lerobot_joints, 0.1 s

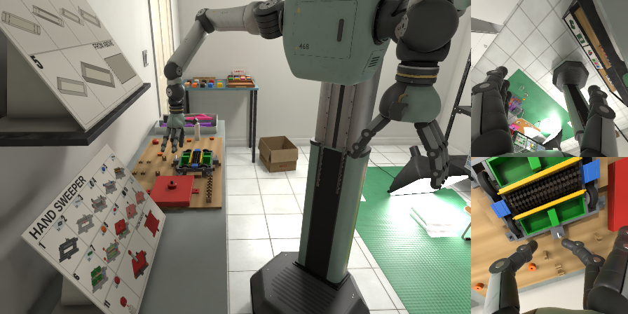R joints 59 94 -100 106 -45 -6 68, 308 -533 896, 7 5 -100, 86 51 8, 39, tips 0 -29 145, 23 102 129, 0 28 147, -23 102 129. L joints -31 133 20 119 -56 23 -125, 454 359 1159, 0 0 -100, 0 -100 0, 126, tips 0 76 145, 23 -74 147, 0 -74 147, -23 -74 147. Torso joints 884. Base. Camera 1032 502 1400, -66 -63 -41, -69 72 0
{"right_j1.pos": 59.3, "right_j2.pos": 93.7, "right_j3.pos": -100.4, "right_j4.pos": 105.6, "right_j5.pos": -45.2, "right_j6.pos": -6.1, "right_j7.pos": 67.5, "right_grip.pos": 31, "right_thumb_x.pos": 0.0, "right_thumb_y.pos": -28.9, "right_thumb_z.pos": 145.2, "right_index_x.pos": 23.0, "right_index_y.pos": 102.5, "right_index_z.pos": 129.2, "right_middle_x.pos": 0.0, "right_middle_y.pos": 27.6, "right_middle_z.pos": 146.7, "right_ring_x.pos": -23.0, "right_ring_y.pos": 102.5, "right_ring_z.pos": 129.0, "left_j1.pos": -30.6, "left_j2.pos": 132.9, "left_j3.pos": 20.4, "left_j4.pos": 118.7, "left_j5.pos": -56.5, "left_j6.pos": 23.0, "left_j7.pos": -125.0, "left_grip.pos": 100, "left_thumb_x.pos": 0.0, "left_thumb_y.pos": 75.7, "left_thumb_z.pos": 144.9, "left_index_x.pos": 23.0, "left_index_y.pos": -74.1, "left_index_z.pos": 146.5, "left_middle_x.pos": 0.0, "left_middle_y.pos": -74.1, "left_middle_z.pos": 146.5, "left_ring_x.pos": -23.0, "left_ring_y.pos": -74.1, "left_ring_z.pos": 146.5, "t1.pos": 884.0, "forward.pos": 0.0, "left.pos": 0.0, "turn_left.pos": 0.0}

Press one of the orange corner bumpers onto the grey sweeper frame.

{"right_j1.pos": 58.5, "right_j2.pos": 92.9, "right_j3.pos": -99.7, "right_j4.pos": 96.3, "right_j5.pos": -45.1, "right_j6.pos": -1.6, "right_j7.pos": 85.0, "right_grip.pos": 31, "right_thumb_x.pos": 0.0, "right_thumb_y.pos": -29.1, "right_thumb_z.pos": 145.2, "right_index_x.pos": 23.0, "right_index_y.pos": 102.3, "right_index_z.pos": 129.4, "right_middle_x.pos": 0.0, "right_middle_y.pos": 26.9, "right_middle_z.pos": 146.6, "right_ring_x.pos": -23.0, "right_ring_y.pos": 102.5, "right_ring_z.pos": 128.9, "left_j1.pos": -30.7, "left_j2.pos": 132.9, "left_j3.pos": 20.4, "left_j4.pos": 118.7, "left_j5.pos": -56.5, "left_j6.pos": 23.0, "left_j7.pos": -125.0, "left_grip.pos": 100, "left_thumb_x.pos": 0.0, "left_thumb_y.pos": 75.8, "left_thumb_z.pos": 144.9, "left_index_x.pos": 23.0, "left_index_y.pos": -74.1, "left_index_z.pos": 146.5, "left_middle_x.pos": 0.0, "left_middle_y.pos": -74.1, "left_middle_z.pos": 146.5, "left_ring_x.pos": -23.0, "left_ring_y.pos": -74.1, "left_ring_z.pos": 146.5, "t1.pos": 884.0, "forward.pos": 0.0, "left.pos": -0.2, "turn_left.pos": 0.0}
